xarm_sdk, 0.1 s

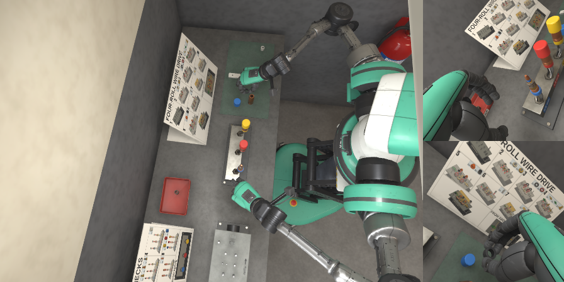R 468 -220 211, 1 0 -100, 100 0 1, 11, tips 16 33 124, 24 59 126, 6 59 125, -10 43 56, -22 42 50. L 442 201 238, 8 -12 -99, -78 61 -14, 41, tips 15 -19 124, 24 -75 125, 6 -75 125, -10 -41 66, -21 -40 59. Base. Camera 493 336 1281, 8 -28 -96, -99 -13 -5
right.set_servo_cartesian([468.4, -219.7, 211.1, 179.4, -0.1, 90.0])
right.set_gripper_position(98)
right.move_thumb(15.7, 32.8, 124.2)
right.move_index(23.7, 59.0, 125.8)
right.move_middle(5.9, 58.7, 124.6)
right.move_ring(-9.9, 42.8, 55.8)
right.move_little(-22.0, 42.3, 50.5)
left.set_servo_cartesian([441.5, 201.0, 238.3, -172.0, -2.5, -128.0])
left.set_gripper_position(367)
left.move_thumb(14.6, -18.7, 124.2)
left.move_index(23.5, -75.3, 125.3)
left.move_middle(6.2, -75.1, 125.1)
left.move_ring(-10.2, -40.7, 65.7)
left.move_little(-21.0, -39.5, 59.1)
base.move(0.0, 0.0, 0.0)

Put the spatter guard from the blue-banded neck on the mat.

right.set_servo_cartesian([471.4, -261.9, 197.7, 179.4, -0.1, 89.9])
right.set_gripper_position(0)
right.move_thumb(17.7, 47.7, 119.7)
right.move_index(22.7, 50.9, 122.7)
right.move_middle(6.1, 53.0, 122.2)
right.move_ring(-10.0, 42.1, 56.2)
right.move_little(-21.5, 41.8, 51.0)
left.set_servo_cartesian([445.3, 176.0, 238.4, -175.6, -1.7, -120.5])
left.set_gripper_position(369)
left.move_thumb(14.7, -18.5, 124.2)
left.move_index(23.3, -74.9, 125.2)
left.move_ring(-10.2, -40.6, 65.4)
left.move_little(-20.8, -39.5, 59.1)
base.move(0.1, 0.0, 0.0)
